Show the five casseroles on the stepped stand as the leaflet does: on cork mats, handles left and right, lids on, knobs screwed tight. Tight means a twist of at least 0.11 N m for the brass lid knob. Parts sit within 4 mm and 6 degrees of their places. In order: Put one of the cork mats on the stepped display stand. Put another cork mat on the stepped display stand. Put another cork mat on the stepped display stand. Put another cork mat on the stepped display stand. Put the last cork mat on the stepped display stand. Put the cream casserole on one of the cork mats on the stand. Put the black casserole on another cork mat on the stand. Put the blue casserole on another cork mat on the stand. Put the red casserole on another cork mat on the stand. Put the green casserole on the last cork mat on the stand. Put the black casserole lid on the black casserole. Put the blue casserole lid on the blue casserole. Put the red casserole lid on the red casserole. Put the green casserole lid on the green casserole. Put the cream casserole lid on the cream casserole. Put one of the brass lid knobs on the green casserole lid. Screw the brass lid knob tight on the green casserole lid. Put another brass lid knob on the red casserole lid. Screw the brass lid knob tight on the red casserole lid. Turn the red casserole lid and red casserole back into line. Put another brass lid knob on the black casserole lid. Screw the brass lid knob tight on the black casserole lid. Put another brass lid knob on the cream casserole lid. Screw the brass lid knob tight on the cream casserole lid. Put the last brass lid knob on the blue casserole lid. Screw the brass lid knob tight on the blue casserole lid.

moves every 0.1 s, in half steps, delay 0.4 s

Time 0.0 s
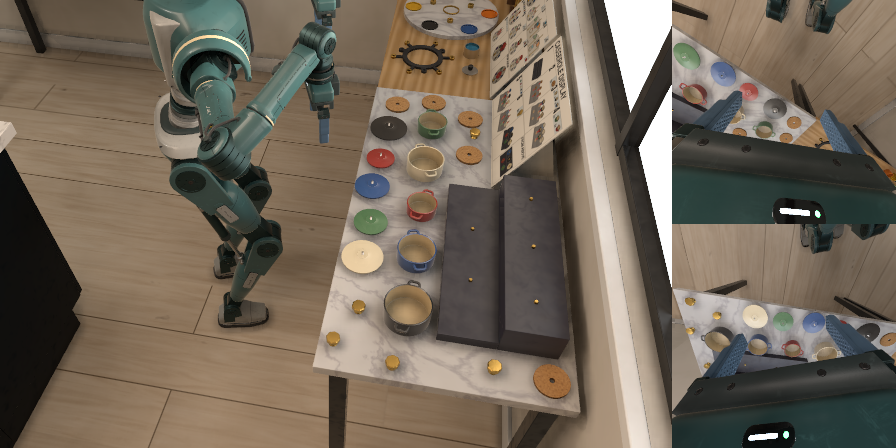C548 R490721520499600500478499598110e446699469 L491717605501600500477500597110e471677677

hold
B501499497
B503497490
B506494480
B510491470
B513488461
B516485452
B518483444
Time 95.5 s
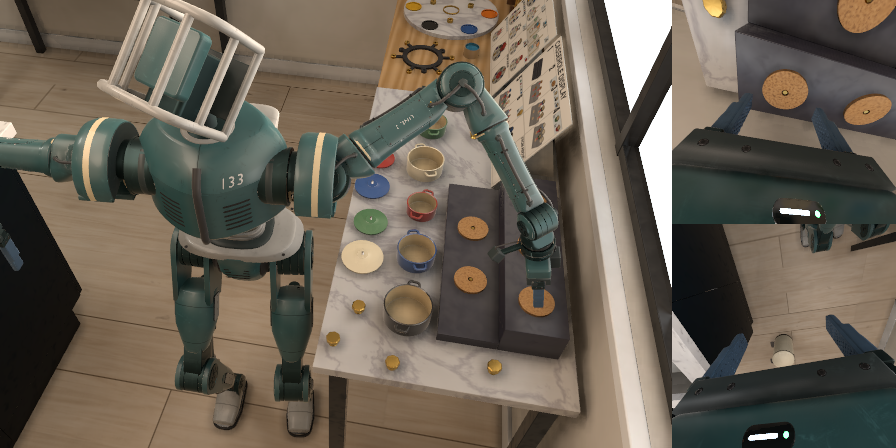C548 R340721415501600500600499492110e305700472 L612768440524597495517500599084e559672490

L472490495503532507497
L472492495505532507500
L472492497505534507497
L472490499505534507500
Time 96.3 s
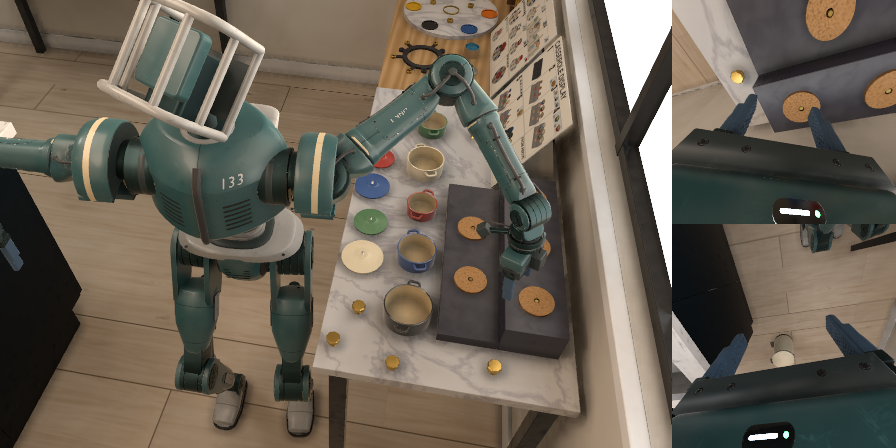C548 R340721415501600500600499492110e305700472 L599764438509599492564500577072e556673497

L474490500506530503497
L476490498506526503500
L482492499506520503497
L486496500504516503500
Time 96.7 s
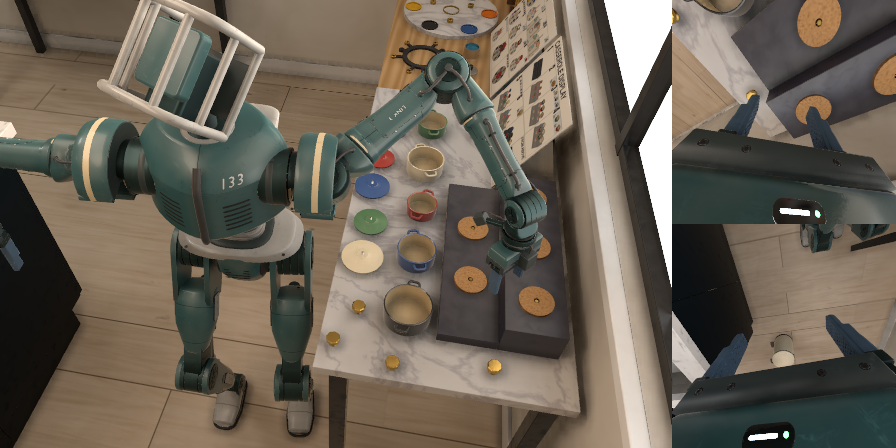C548 R340721415501600500600499492110e305700472 L592760438503600494581500558066e555673498

L492498501502510500497
L496498499
L498498500500502500497
L500500500
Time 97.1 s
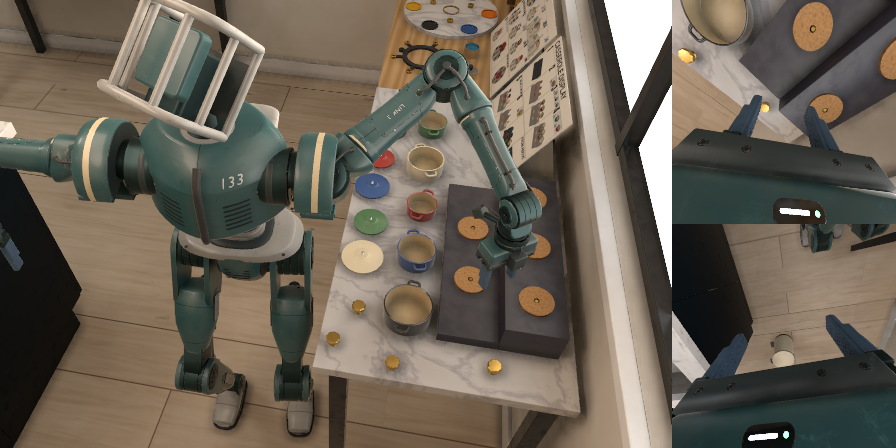C548 R340721415501600500600499492110e305700472 L587758437500600498591500541060e554672498

L500500500500500500497
L500500500
L500500500500500500497
B500500501
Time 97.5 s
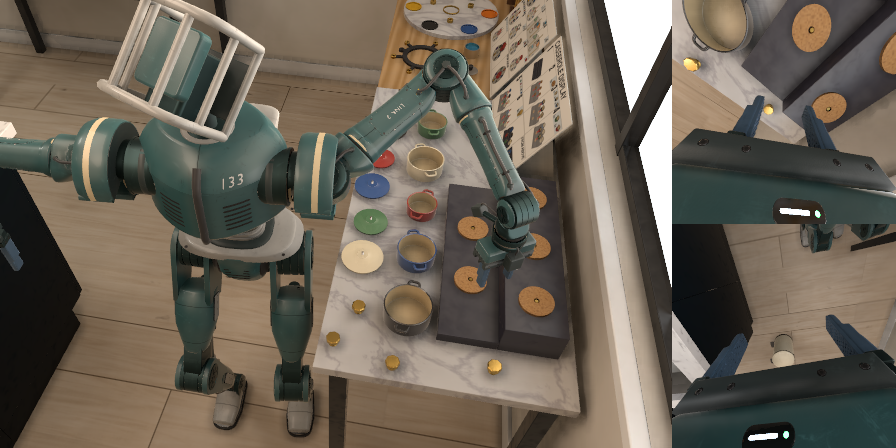C548 R340721415501600500600499492110e305700472 L586758437500600499593500536054e554672499

L500500500500500500497 B500500508
B499500520
L500500500500500500497 B499501533
B499501545
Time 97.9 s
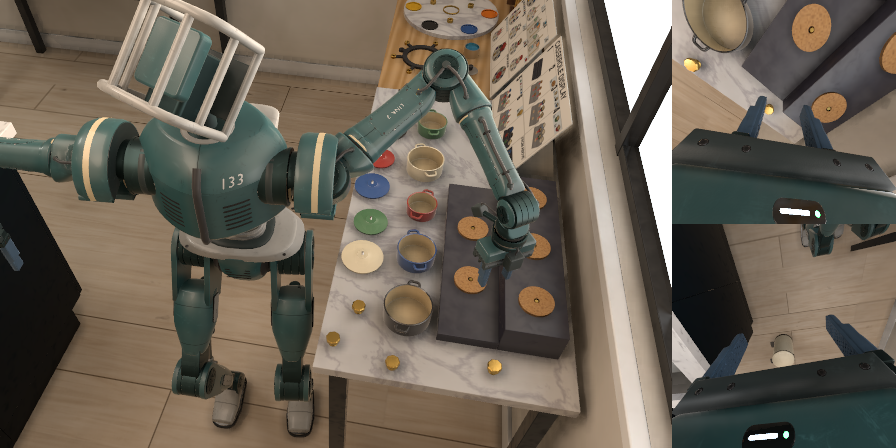C548 R340721415501600500600499492110e305700472 L586758437500600499593500536048e554672499

L502502500500500500497 B498501555
B498501563
L500500502500500500497 B498501570
B498501573
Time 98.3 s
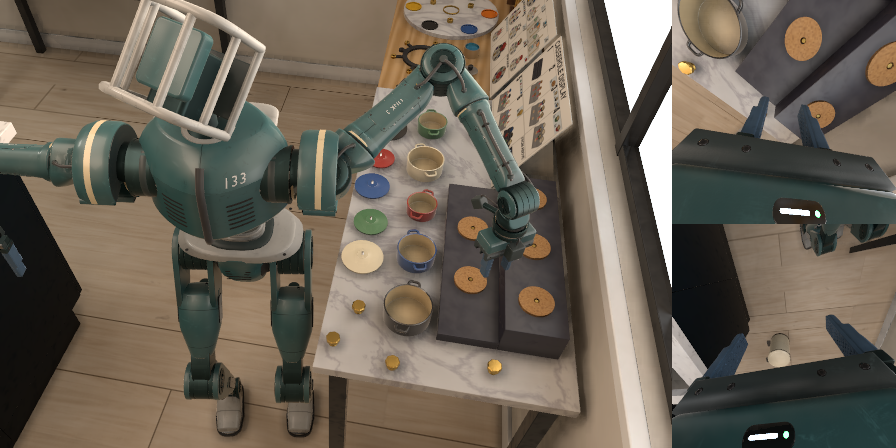C548 R344721410501600500600499497110e306700465 L588758446500600499591500541042e553672505

L500500500500500500497 B497501575
B497502576
L500500500500500500497 B498502573
B498501569
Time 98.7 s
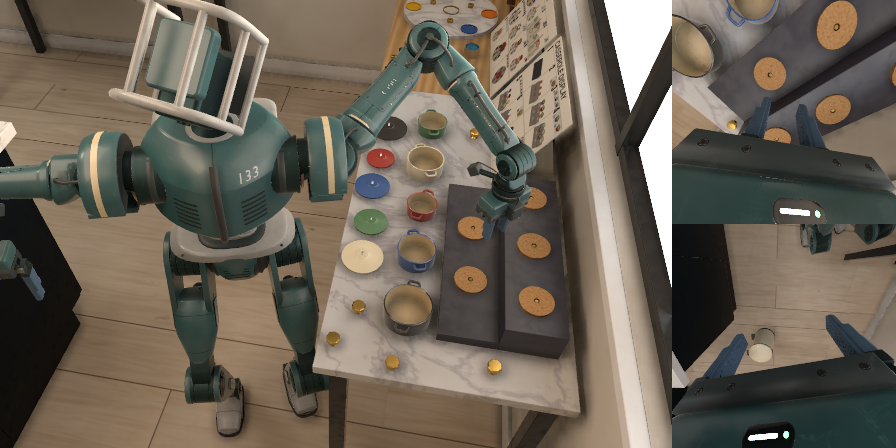C548 R358721394500600501599499516110e311700440 L591758475500600499582500557036e546672526

L500500498500500500497 B498501562
B498501553
B499501543
L500500500 B499500532
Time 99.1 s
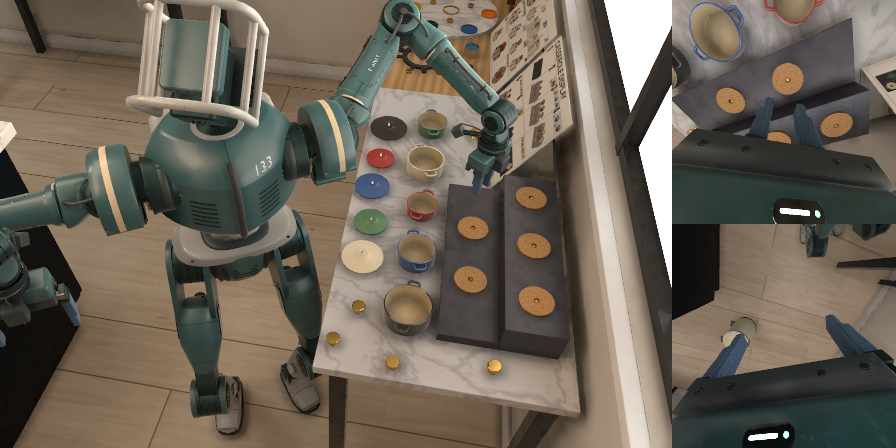C548 R380721379500600501593499538110e323700413 L588758510501600499567500574030e532672550

B499500519
B500500509
L500500500500500500503 B501502511
B502505526
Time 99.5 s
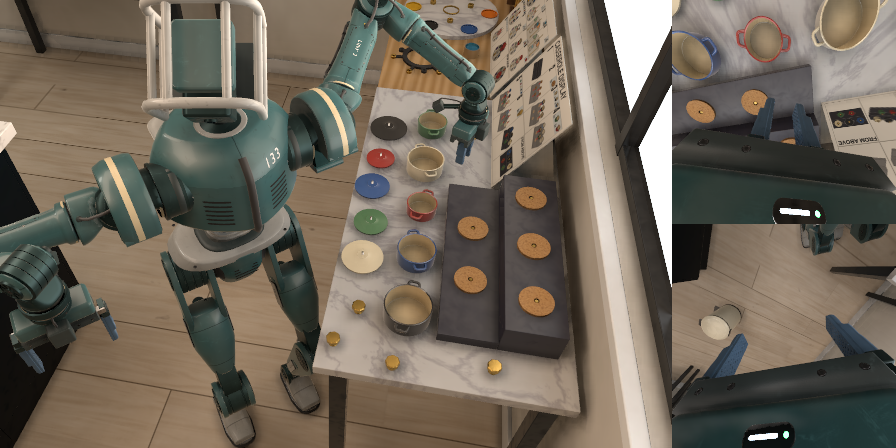C548 R397721370500600501585500553110e335700395 L581758535501600499553500585027e519672565

B503508544
L502502502500500502497 B504510556
L500500500 B504511563
L500500500500500500500 B504511563
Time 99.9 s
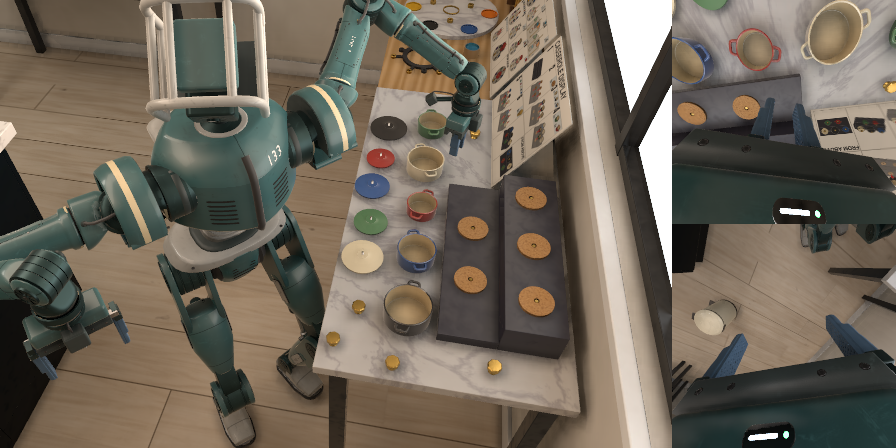C548 R402721368500600501582499557110e339700390 L578758541501600499549500587029e515672569

B504510557
B503508545
B502506529
L498498498500500500503 B501502513
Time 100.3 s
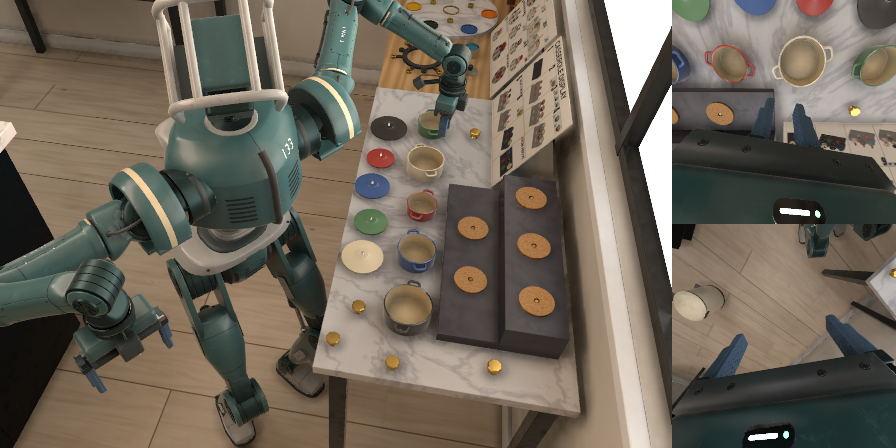C548 R424721365500600501572499569110e359700376 L571758563500600499535501594027e504672580

hold
hold
L500500500502500500497
hold
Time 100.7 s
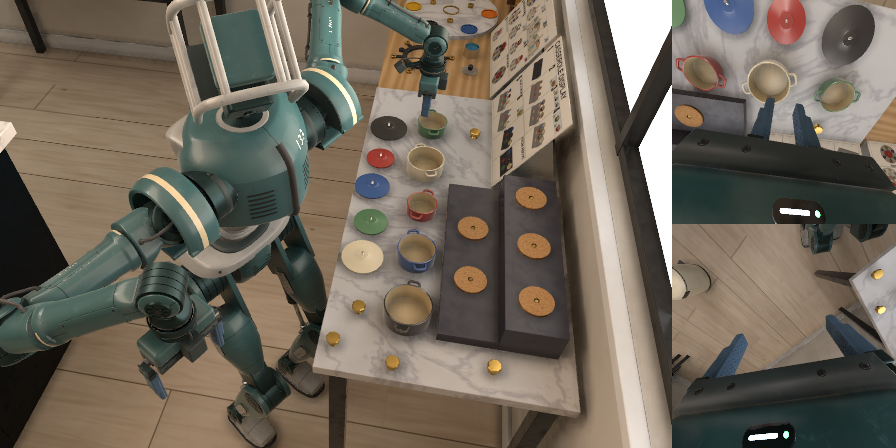C548 R445721365500600501562500578110e378700367 L562758582501600499522501598027e493672589

hold
hold
hold
hold
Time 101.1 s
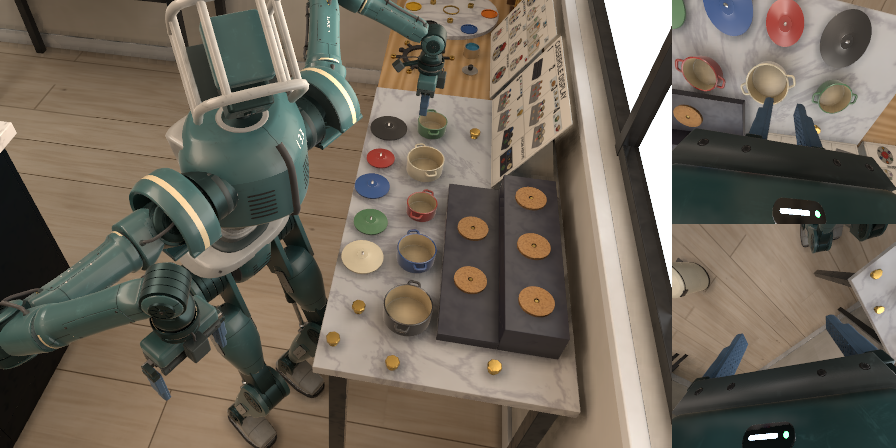C548 R445721364500600501562499579110e378700366 L561758582501600500521500598028e493672589

L498504498500504500500
L497506493500510500503
L495508491500516500500
L493510491500520500497
L492514488500526500500
L490518486500532500500
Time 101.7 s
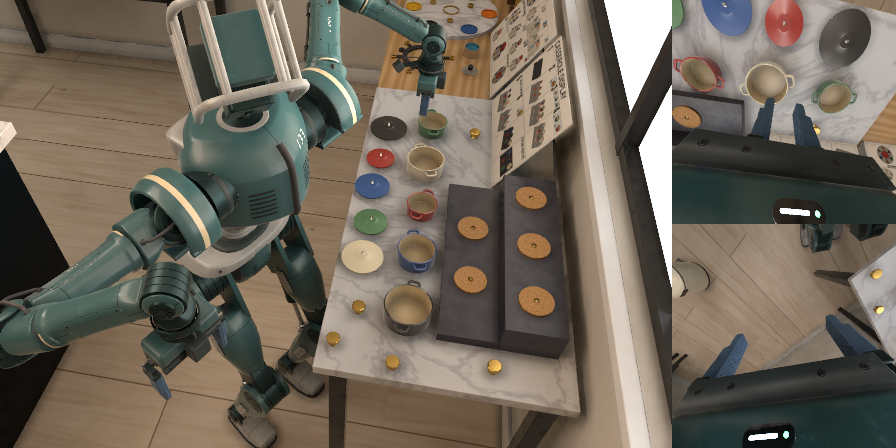C548 R445721364500600501562499579110e378700366 L561758582500600500522500597027e493672589

L491520484500532500500
L491520484500534500500
L492518485500534500500
L492518485500532500503
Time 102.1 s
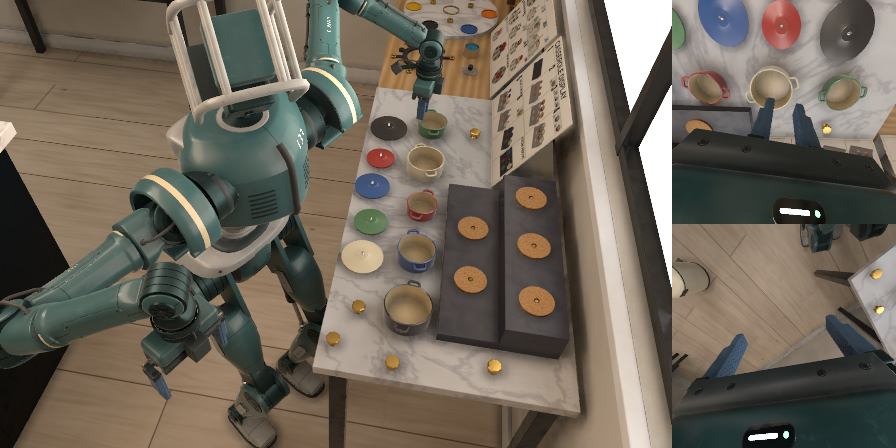C548 R445721364500600501562499579110e378700366 L559761579500600500537500593027e492673589

L492518485500532500500
L491518484500532500500
L491518484500532500497
L492518485500534500500
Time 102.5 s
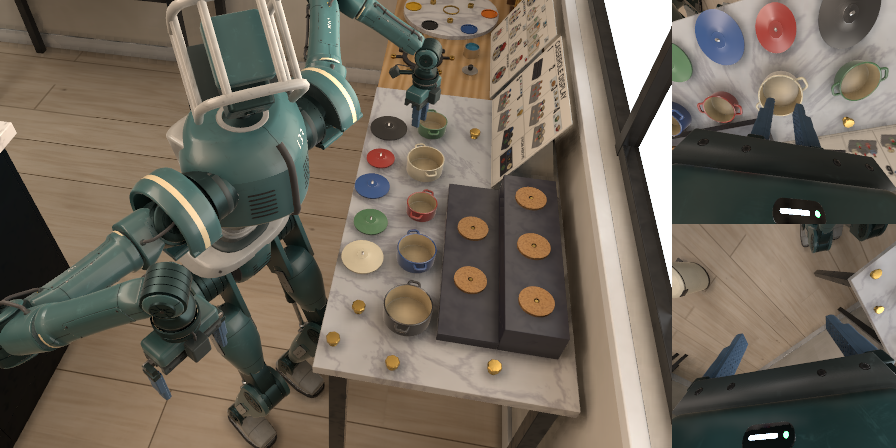C548 R445721364500600501562499579110e378700366 L557765576500600500560500580027e493674590

L492520485500534500500
L494524487500532500500
L494532489500532500500
L494544489500532502500e519520507
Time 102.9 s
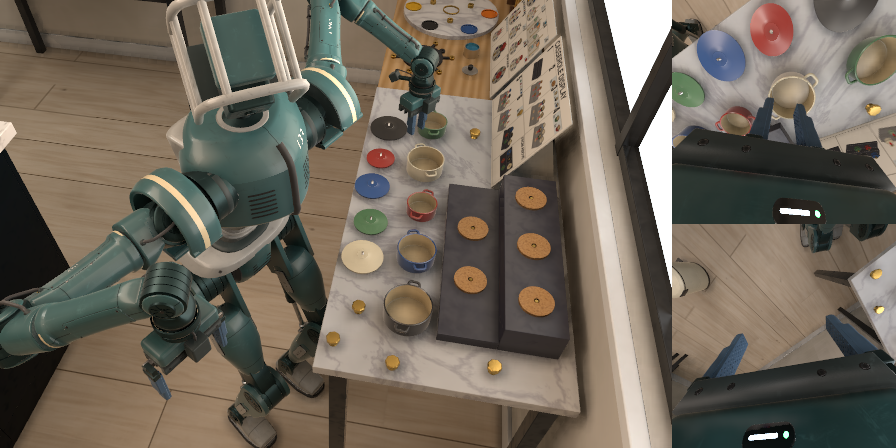C548 R445721364500600501562499579110e378700366 L555769573500600500577500563027e493675591

L497554493500528500503
L500558498500526500500
L500550502500520500500
L500540502500514500500
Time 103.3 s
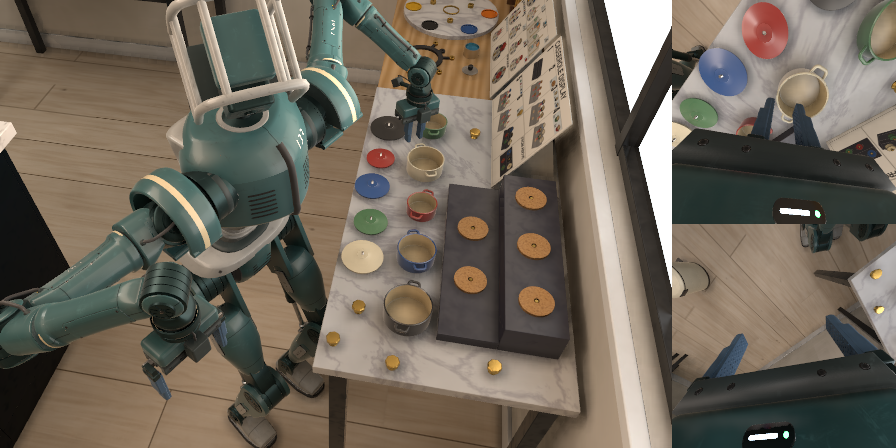C548 R445721364500600501562499579110e378700366 L553775570500600500591500542027e496677591

L500524500500508500503
L500512500500504500500
L498504500500502500497
hold
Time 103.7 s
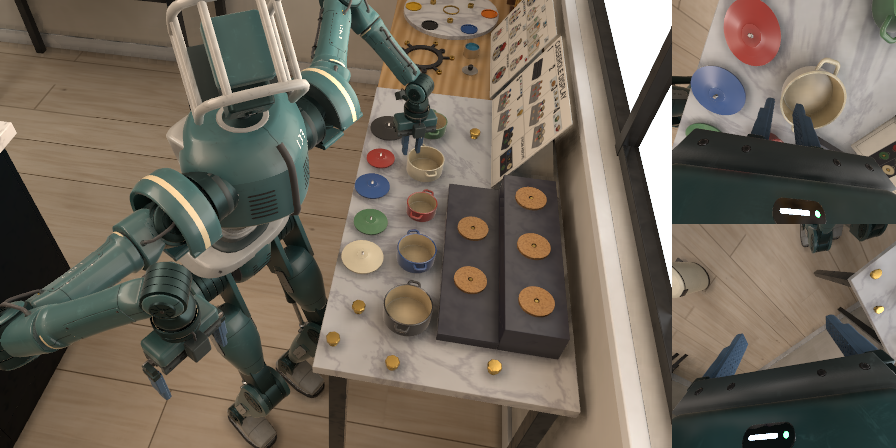C548 R445721364500600501562499579110e379701366 L553786569500600499597500523027e502682593

hold
hold
L500510500
L498520500
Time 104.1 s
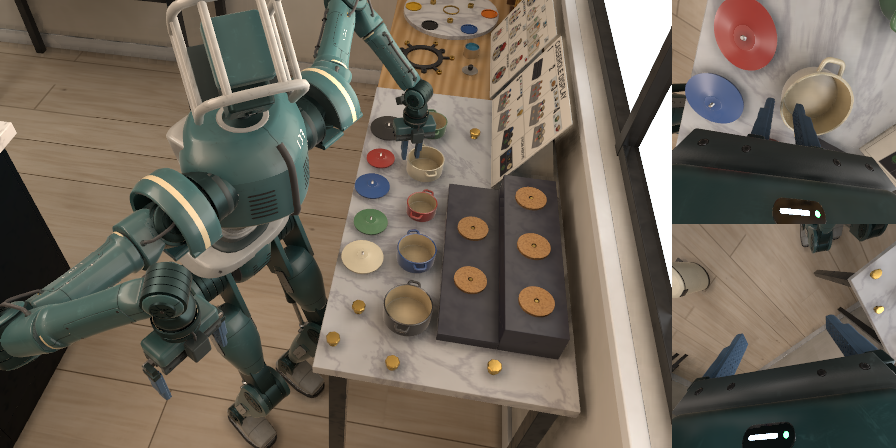C548 R445721364500600501562499579110e379701366 L553790569500600499598501519027e504683593

L494526499500500500503
L494530499
L496530499500500500497
L498526500
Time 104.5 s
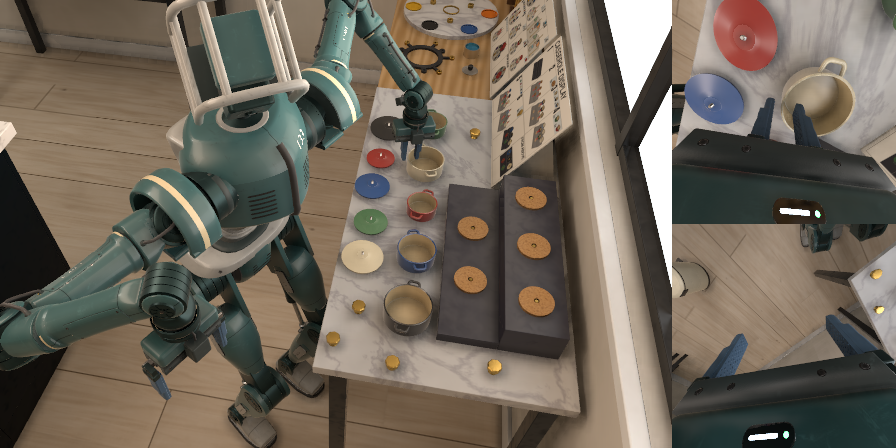C548 R445721364500600501562499579110e379701366 L553791569500600499598501519027e505683593

L500518500e508512503
Re497494504 L500508500
hold
hold
